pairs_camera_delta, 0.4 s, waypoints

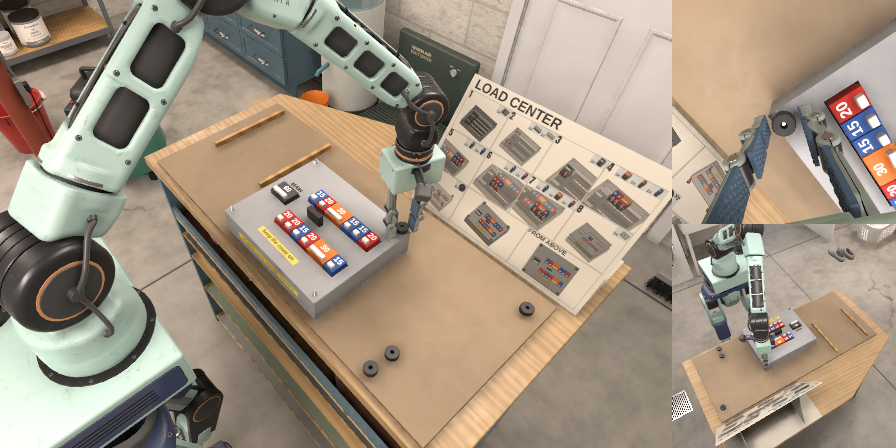R 131 0 901, 1 66 75, -93 28 -23, 36. Base. Camera 774, -1 -66 -75

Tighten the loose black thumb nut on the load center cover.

position x=+0 y=+0 z=+0 rotation rx=-0.3 ry=-31.9 rz=-35.7
